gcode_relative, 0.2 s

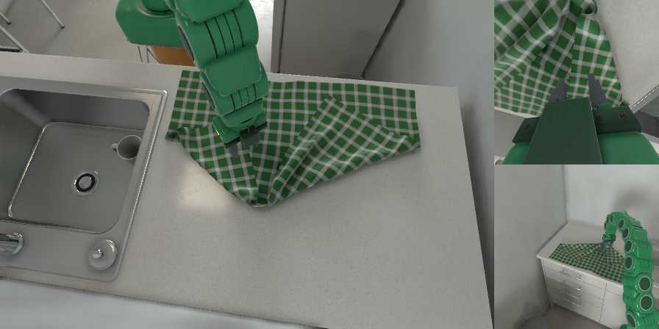R 421 -599 991, 1 -3 -100, -78 -62 1, 42. Camera 491 -854 1564, -9 34 -93, 99 13 -5

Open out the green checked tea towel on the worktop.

G91 G1 X-8.8 Y20.0 Z-8.6 A0.6 B-0.2 C-8.1 S42.5
